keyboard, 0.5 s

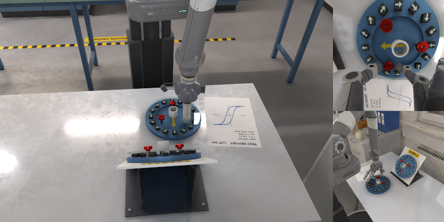R 84 802 832, 0 100 0, 5 0 100, 33, tips 0 -29 176, 30 125 157, 0 27 178, -30 124 157. Base. Camera 1600, 0 69 73, 100 -1 0

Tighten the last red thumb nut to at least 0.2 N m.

> q19
